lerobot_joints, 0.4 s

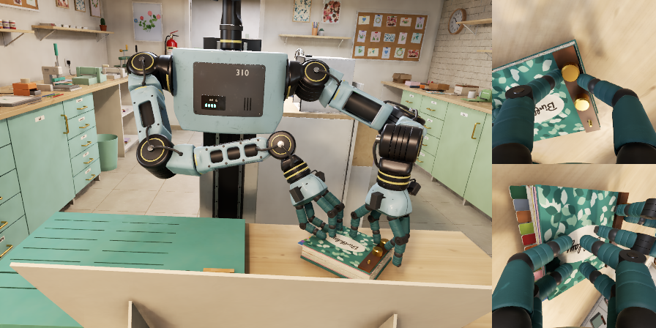R joints 44 -10 -76 87 21 -71 33, 394 248 54, 39 51 -77, 47 61 64, 7, tips 19 -9 129, 19 14 131, -19 14 131, -19 -9 129. L joints 35 63 -37 105 -111 97 60, 446 343 57, 0 0 -100, 87 50 0, 13, tips 15 11 132, 19 -19 135, -19 -56 131, -19 56 131. Torso joints 684. Base. Camera 1062 40 441, -94 2 -33, 0 100 4
{"right_j1.pos": 44.4, "right_j2.pos": -10.1, "right_j3.pos": -76.1, "right_j4.pos": 86.8, "right_j5.pos": 20.8, "right_j6.pos": -70.5, "right_j7.pos": 33.3, "right_grip.pos": 6, "right_thumb_x.pos": 18.7, "right_thumb_y.pos": -9.1, "right_thumb_z.pos": 129.1, "right_index_x.pos": 18.6, "right_index_y.pos": 14.1, "right_index_z.pos": 130.6, "right_middle_x.pos": -18.6, "right_middle_y.pos": 14.3, "right_middle_z.pos": 130.8, "right_ring_x.pos": -18.6, "right_ring_y.pos": -9.3, "right_ring_z.pos": 128.6, "left_j1.pos": 35.3, "left_j2.pos": 62.8, "left_j3.pos": -36.9, "left_j4.pos": 105.2, "left_j5.pos": -110.8, "left_j6.pos": 97.0, "left_j7.pos": 60.2, "left_grip.pos": 12, "left_thumb_x.pos": 15.2, "left_thumb_y.pos": 10.8, "left_thumb_z.pos": 131.5, "left_index_x.pos": 18.6, "left_index_y.pos": -18.8, "left_index_z.pos": 134.9, "left_middle_x.pos": -18.6, "left_middle_y.pos": -56.0, "left_middle_z.pos": 130.7, "left_ring_x.pos": -18.6, "left_ring_y.pos": 56.1, "left_ring_z.pos": 131.0, "t1.pos": 683.9, "forward.pos": 0.0, "left.pos": 0.0, "turn_left.pos": 0.0}

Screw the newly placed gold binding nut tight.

{"right_j1.pos": 44.3, "right_j2.pos": -10.2, "right_j3.pos": -76.3, "right_j4.pos": 86.2, "right_j5.pos": 20.5, "right_j6.pos": -70.1, "right_j7.pos": 33.4, "right_grip.pos": 11, "right_thumb_x.pos": 18.6, "right_thumb_y.pos": -14.6, "right_thumb_z.pos": 131.3, "right_index_x.pos": 18.6, "right_index_y.pos": 13.6, "right_index_z.pos": 130.7, "right_middle_x.pos": -18.6, "right_middle_y.pos": 14.4, "right_middle_z.pos": 130.8, "right_ring_x.pos": -18.6, "right_ring_y.pos": -13.6, "right_ring_z.pos": 130.4, "left_j1.pos": 35.3, "left_j2.pos": 63.3, "left_j3.pos": -37.2, "left_j4.pos": 105.4, "left_j5.pos": -110.4, "left_j6.pos": 96.5, "left_j7.pos": 55.1, "left_grip.pos": 0, "left_thumb_x.pos": 23.5, "left_thumb_y.pos": 4.9, "left_thumb_z.pos": 128.4, "left_index_x.pos": 18.6, "left_index_y.pos": -11.4, "left_index_z.pos": 132.7, "left_middle_x.pos": -18.6, "left_middle_y.pos": -56.5, "left_middle_z.pos": 130.6, "left_ring_x.pos": -18.6, "left_ring_y.pos": 56.3, "left_ring_z.pos": 130.9, "t1.pos": 683.4, "forward.pos": 0.1, "left.pos": 0.1, "turn_left.pos": 0.0}
